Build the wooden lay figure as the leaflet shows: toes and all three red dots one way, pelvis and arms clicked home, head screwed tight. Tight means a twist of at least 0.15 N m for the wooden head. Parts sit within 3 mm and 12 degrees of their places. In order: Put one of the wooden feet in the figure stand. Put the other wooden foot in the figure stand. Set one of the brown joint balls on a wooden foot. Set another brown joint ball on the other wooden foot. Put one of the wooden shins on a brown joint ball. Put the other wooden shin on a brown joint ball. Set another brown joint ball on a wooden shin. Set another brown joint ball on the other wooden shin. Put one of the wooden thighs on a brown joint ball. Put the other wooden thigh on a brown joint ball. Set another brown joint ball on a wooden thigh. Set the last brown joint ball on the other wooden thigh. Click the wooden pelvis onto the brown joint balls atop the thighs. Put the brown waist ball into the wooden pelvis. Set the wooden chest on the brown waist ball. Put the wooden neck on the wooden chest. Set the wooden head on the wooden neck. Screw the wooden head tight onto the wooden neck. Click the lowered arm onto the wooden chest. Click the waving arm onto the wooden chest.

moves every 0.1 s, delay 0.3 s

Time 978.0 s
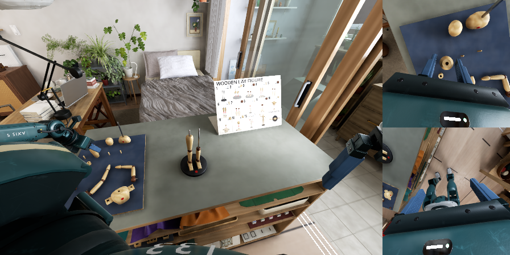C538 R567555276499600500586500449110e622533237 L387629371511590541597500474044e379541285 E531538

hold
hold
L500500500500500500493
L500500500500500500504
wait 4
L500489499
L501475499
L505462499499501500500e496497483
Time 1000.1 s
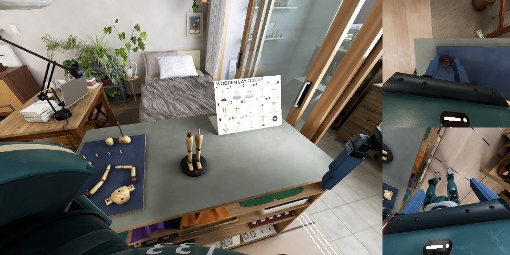C538 R567555276499600500586500449110e622534237 L386639300458591500500500600035e377536257 E531538

hold
hold
hold
hold
hold
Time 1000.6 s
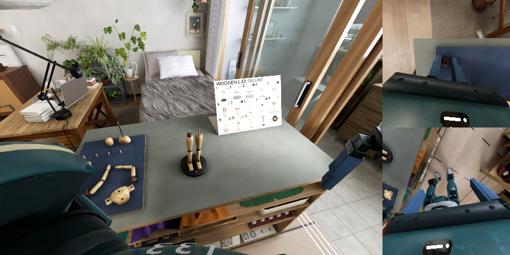C538 R567555276499600500586500449110e622534237 L386639300458591500500500600020e377536257 E531538

L500500500500500500494
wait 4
L500489500
L501479503499500500500
L508479518499501500500
L515485535499502500500e498508524
L522487545500503500500e498513534
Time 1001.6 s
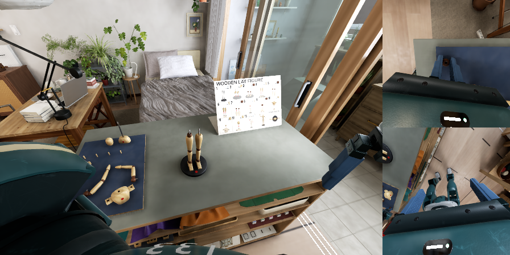C538 R567555276499600499586500449110e622534237 L386638300458591500500500600018e377536256 E531538

L525487547500503500500e500514539
L527485546500503500500e503513542
L529483545500503499500
L531480543500504499500
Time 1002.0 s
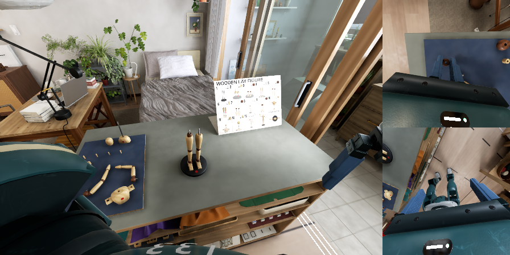C538 R567555276499600499586500449110e622534237 L391630313458591501503501600018e377537264 E531538

L532479540500504499500
L534477537501504499500
L536476536501504499500
L537474534500505500500
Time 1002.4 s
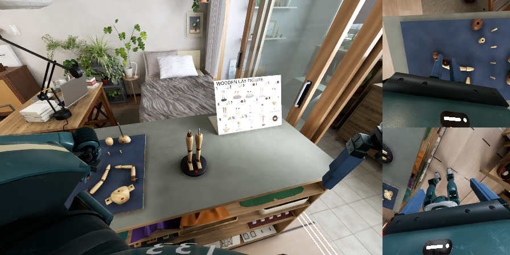C538 R567555276499600500586500449110e622534237 L403623332459591502508501600018e379541281 E531538

L538474531500505500500
L540473528500506500500
L541473526500506500500
L543473523500506500500
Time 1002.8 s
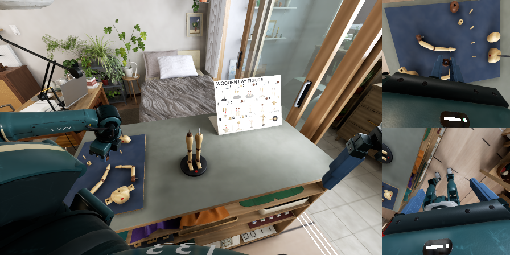C538 R567555276499600500586500449110e622534237 L418612347460591505514501599018e385542298 E531538

Re500500499 L544474520501506500500e528492533
L546475517501506500500
L548475515501506500500
L550478512500506500500
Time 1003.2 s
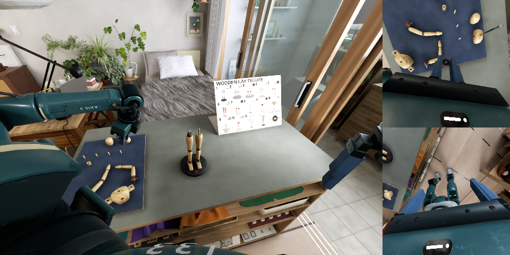C538 R567555276499600500586500449110e622534237 L436601358460591508523501597018e395541313 E531538

L550480509500506500500
L552482506500506500500
L554485503500506500500
L555488499501506500500e546482518
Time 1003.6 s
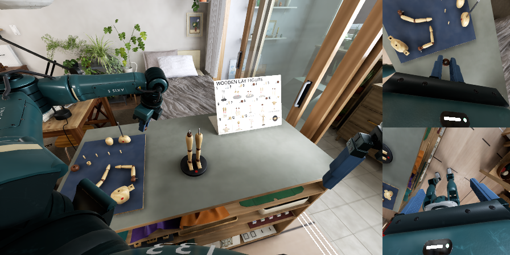C538 R567555276499600500586500449110e622533237 L456590365461591513532500595018e409537327 E531538

L555491496501506500500e546474513
L555492493501506500500e548473509
L553495490500506500500e547480506
L550496487500506500500e544488504
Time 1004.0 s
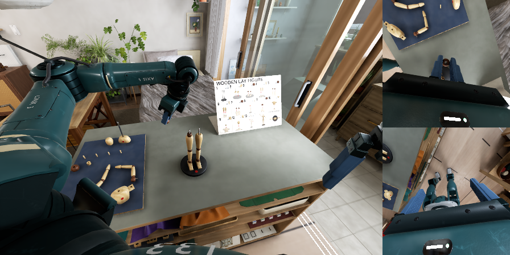C538 R567555276499600500586500449110e622533237 L478584366462591516540500592018e427532336 E531538

L544498487500505500500e539490501
L531504489500503499500e530491499
L518509494500502499500e518496499
L507508497e507501500
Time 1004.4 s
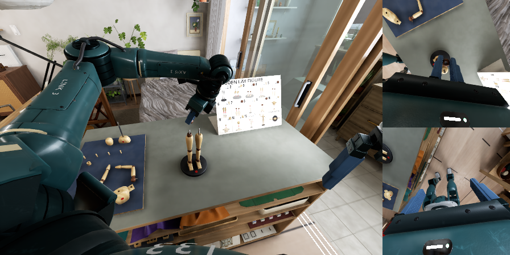C538 R567555276499600500586500449110e622534237 L501581362462590520547500588018e448523339 E531538

Le502501500
hold
hold
L499500501
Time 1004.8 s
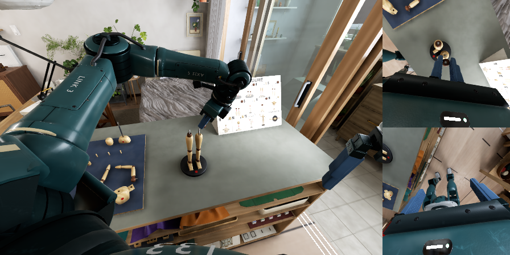C538 R567555276499600500586500449110e622534237 L510583359463591522550500586018e456521339 E531538

L497501502
L496501502
L495501502
L495501502
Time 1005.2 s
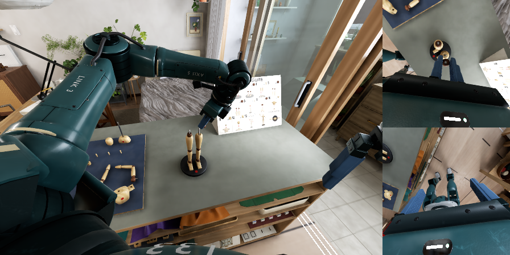C538 R567555276499600500586500449110e622533237 L510583359464591522550500586018e456521339 E531538

L496501503
L496502503
L496502502
L496503501
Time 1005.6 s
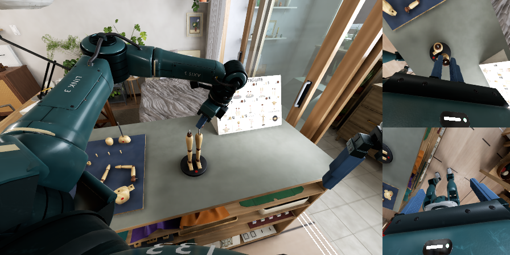C538 R567555276499600500586500449110e622533237 L508584360464591522550500586018e454521339 E531538

L498504501
L499505501
L500505500
L500505500
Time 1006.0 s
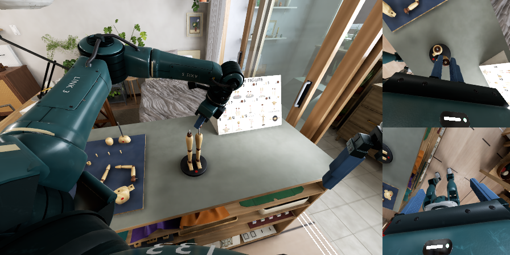C538 R567555276499600500586500449110e622533237 L506585361464591522550500586018e453522339 E531538

L500506500
L500505500
L500503500
hold
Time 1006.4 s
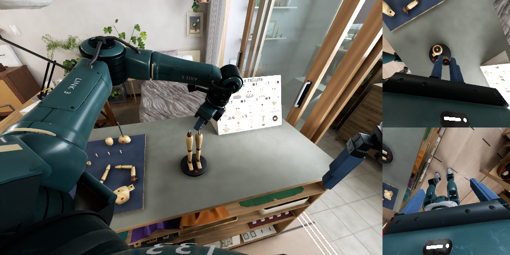C538 R567555276499600500586500449110e622533237 L506587361464591522550500586018e453523339 E531538

L500501500
hold
hold
hold
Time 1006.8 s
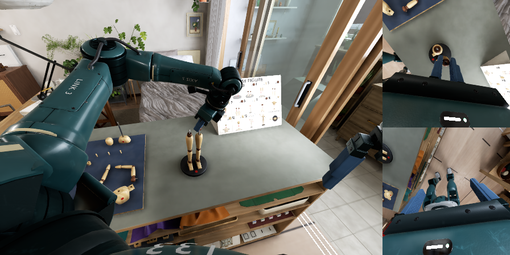C538 R567555276499600500586500449110e622533237 L506588361464591522550500586018e453524339 E531538

L500505500
L500510500
L500511500
L500509500
L500505500
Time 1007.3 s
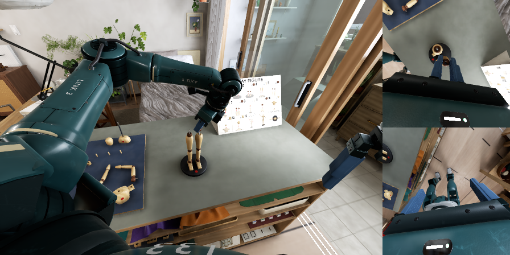C538 R567555276499600500586500449110e622533237 L506590361464591522550500586018e453524339 E531538

L500502500500500500514
L500500500500500500508
hold
hold
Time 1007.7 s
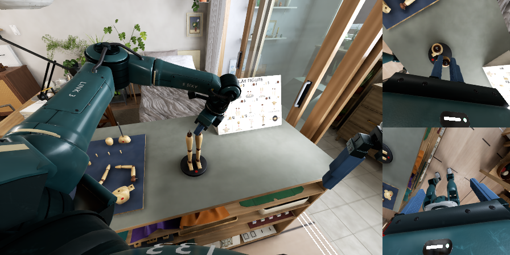C538 R567555276499600500586500449110e622533237 L506593361464591522550500586018e454526340 E531538

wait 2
L500490501
L499480503500499500504
L492479515500497500500
L484484528500494500497
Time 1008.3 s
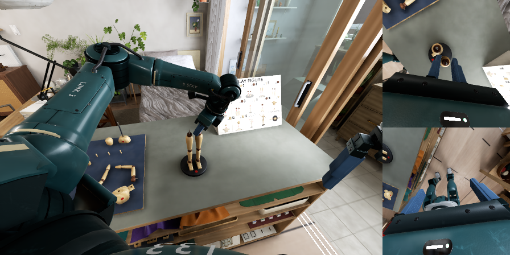C538 R567555276499600500586500449110e622533237 L506593361464591521550500586026e454526340 E531538

L476494538500492500500
L470502541500491500500
L463509537500490501500
L459512531500490501500e483504499
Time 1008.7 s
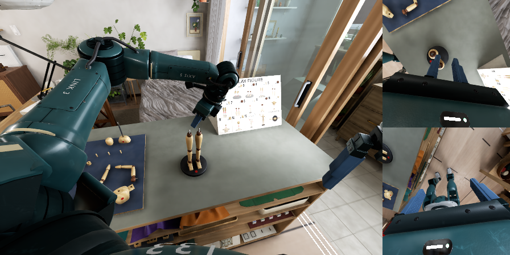C538 R567555276499600500586500449110e622533237 L503585367463591520546500589029e451523339 E531538

L455514525501490500500e478504498
L453516519501491500500e474507497
L451519513500491500500e471511496
L451520509500491500500
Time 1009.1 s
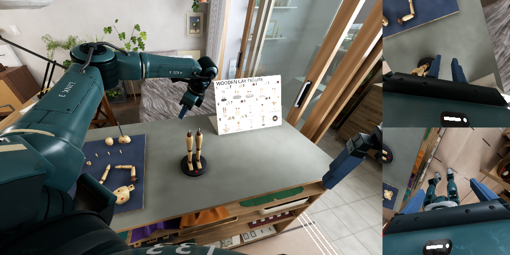C538 R567555276499600500586500449110e622534237 L488588383460591514533501594027e445526339 E531538

L451520508500491500500
L451520508500491500500
L451520508500491500500
L451520508500491500500
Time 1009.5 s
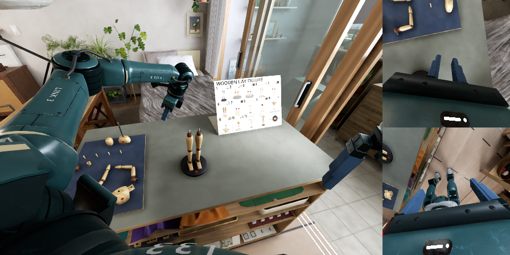C538 R567555276499600500586500449110e622534237 L468596389459591508520500598027e434530338 E531538

L451520508500491501500
L451520508500491501500
L451520508501491500500
L452520508501492500500
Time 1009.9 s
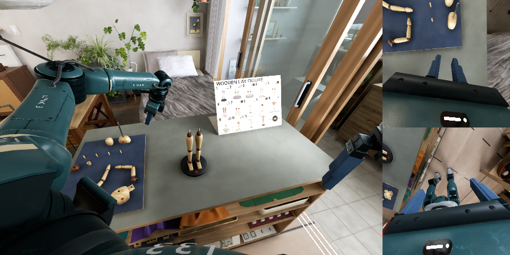C538 R567555276499600500586500449110e622534237 L447604392458591502507500600027e424535335 E531538

L456522507500493500500
L463522505500494500500
L475521502
L485517501
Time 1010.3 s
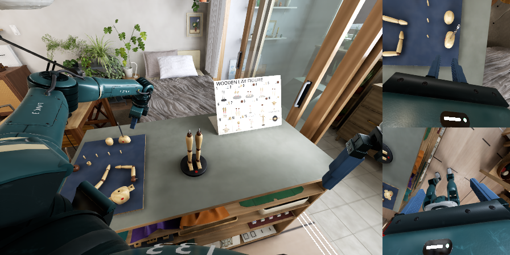C538 R567555276499600500586500449110e622534237 L426613396458591497494500600027e419539333 E531538

L493510500500499500500
hold
hold
hold
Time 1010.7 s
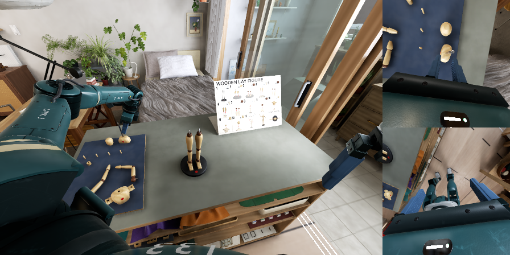C538 R567555276499600500586500449110e622534237 L414622397458591495488500599027e419544333 E531538

L497505499500503500500
L495510499500506500500
L493512499500506500500
L494512499
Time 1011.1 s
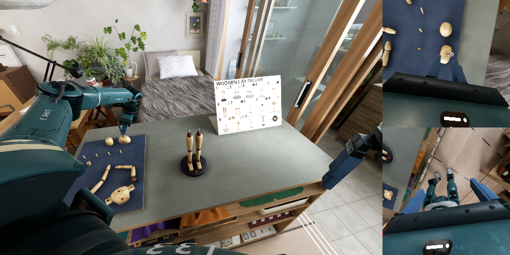C538 R567555276499600500586500449110e622534237 L414623397458591494487500599027e419545333 E531538

L494512499e502503501
L496510500e504501502
L497506501
hold
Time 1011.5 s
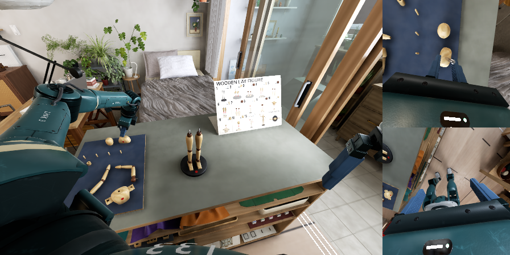C538 R567555276499600500586500449110e622534237 L411627397458591497494500600027e418546332 E531538

hold
hold
L500500500500501500473
hold
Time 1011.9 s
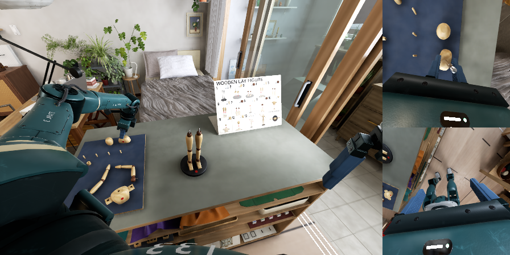C538 R567555276499600500586500449110e622533237 L410630397458591497494500600027e419546333 E531538

hold
hold
hold
hold
hold
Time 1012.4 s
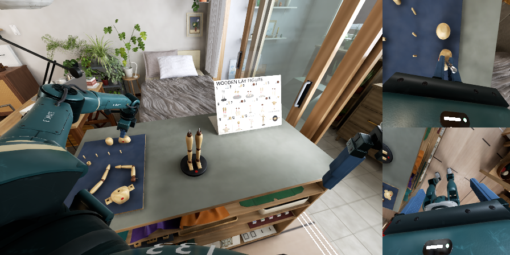C538 R567555276499600500586500449110e622533237 L410630397458591498495500600006e419546332 E531538

hold
L501488499
L504477498
L518470494500499500500
L533471490500498500500
L544472487500497500500
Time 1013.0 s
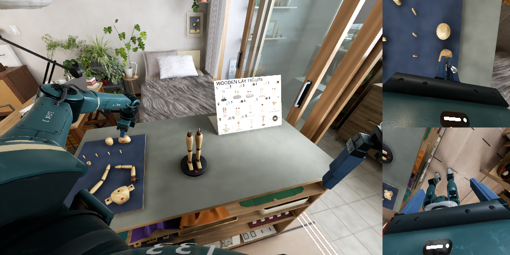C538 R567555276499600499586500449110e622533237 L410628396458591497495500600004e418545332 E531538

L547474484500497500500
L549475483500497500500
L549475483499497500500
L550474484499497500500
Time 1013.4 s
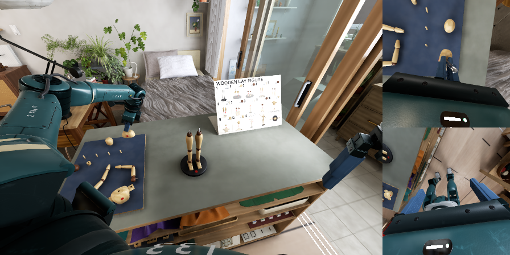C538 R567555276499600499586500449110e622533237 L422616393458591497493500600004e415539331 E531538

L550475484499497500500e518487507
L550475484500497500500e521487508
L550475483500497500500e523488508
L549475483499497499500e525489508
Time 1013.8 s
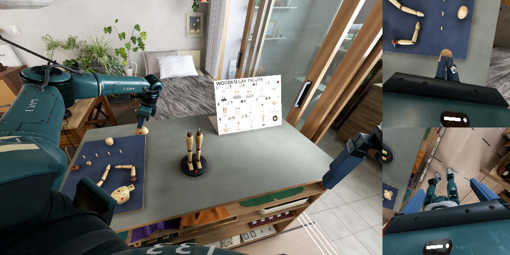C538 R567555276499600499586500449110e622533237 L443605386458591495489500599004e420535333 E531538

L549475484499497499500e529488508
L549474484
L549474484500498500500
L549473484500497500500e536479502
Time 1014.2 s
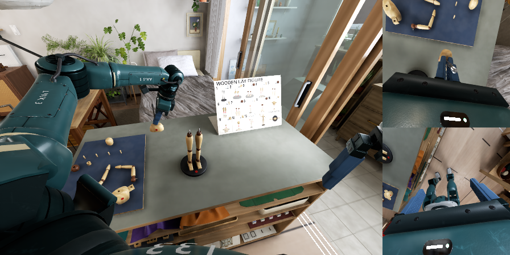C538 R567555276499600499586500449110e622534237 L464595379458591493484500599004e429530336 E531538

L547473484499497500500e541472499
L545472485500497499500e538474496
L540475486500498499500e535478494
L529486490500499500500e527486495
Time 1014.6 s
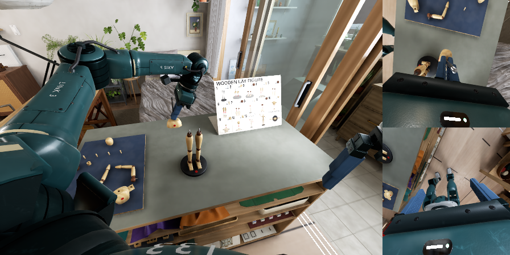C538 R567555276499600499586500449110e622534237 L484583372458591492481500598004e443524338 E531538

L519497494500499500500
L509503498
hold
hold
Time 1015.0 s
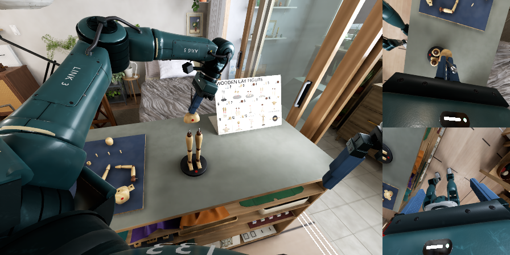C538 R567555276499600500586500449110e622533237 L501573366459591491478500598004e458514336 E531538

hold
L500500498
L499501497
L499501495
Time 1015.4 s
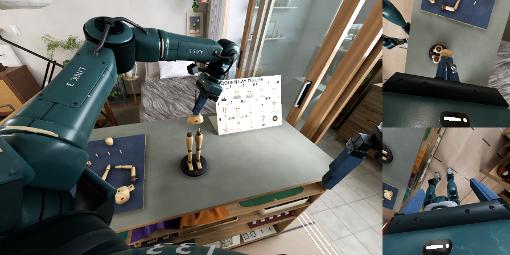C538 R567555276499600500586500449110e622534237 L503574366459591490477500597004e460515336 E531538

L499501495
L500501495
L500502495
L499502495
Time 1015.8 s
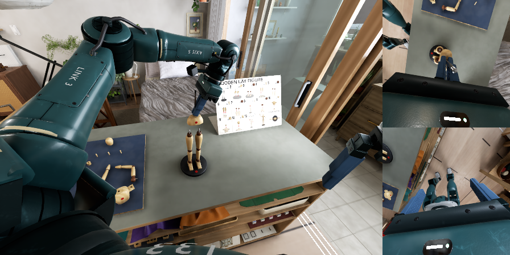C538 R567555276499600500586500449110e622534237 L503575364459591490477500597004e459515336 E531538

L499501495
L499501495
L499501495e499495498
L500502495e501492497
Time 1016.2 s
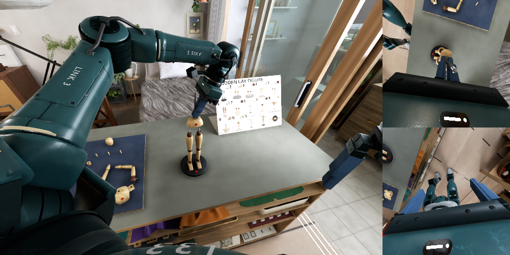C538 R567555276499600500586500449110e622534237 L503576362459591490477500597004e458514336 E531538

L500502495e502490496
L500502496e502492497
L500503498e502496498
L500505499e502498499
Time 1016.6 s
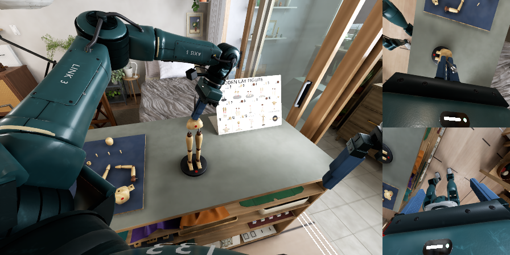C538 R567555276499600500586500449110e622534237 L502576360459591490477500597004e457513336 E531538

L500506500
L500505500
L500505500
L500505500
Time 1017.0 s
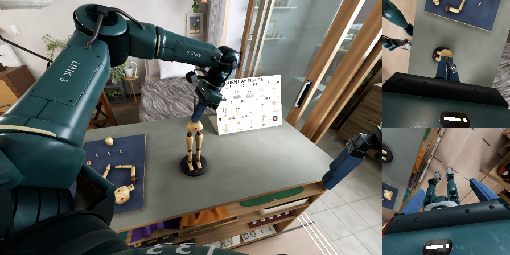C538 R567555276499600499586500449110e622534237 L502578359459591490477500597004e458510335 E531538

L500505500
L500505500
L500505500e502498499
L500506500
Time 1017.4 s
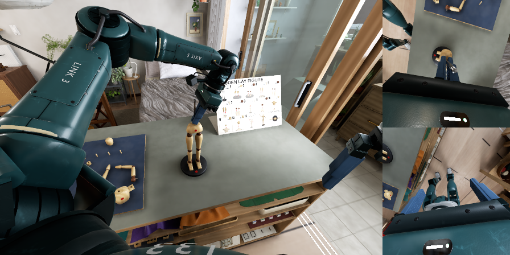C538 R567555276499600500586500449110e622534237 L502580359459591490477500597004e458511335 E531538

L500507500
L500500500
hold
hold
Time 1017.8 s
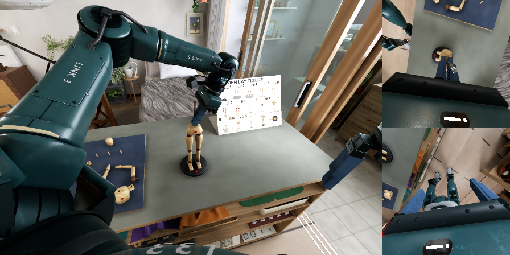C538 R567555276499600500586500449110e622534237 L502582359459591490477500597004e459511335 E531538

hold
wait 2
L499500500
hold
L499499500
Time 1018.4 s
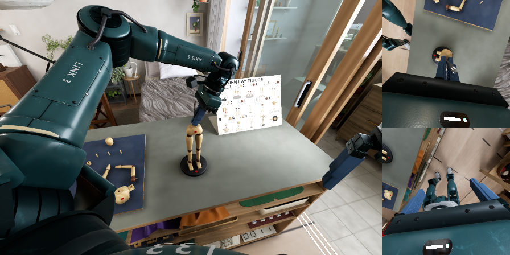C538 R567555276499600500586500449110e622534237 L502581359459591490477500597004e459511335 E531538

hold
hold
hold
L499500500500500500514
L499500500500500500511
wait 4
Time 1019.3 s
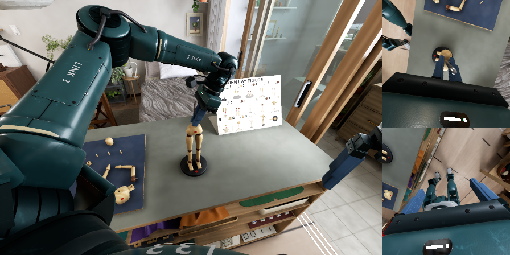C538 R567555276499600500586500449110e622534237 L502581359459591490477500597016e459511335 E531538

L500488499
L500475500
L500461500
L500452500
L498446500
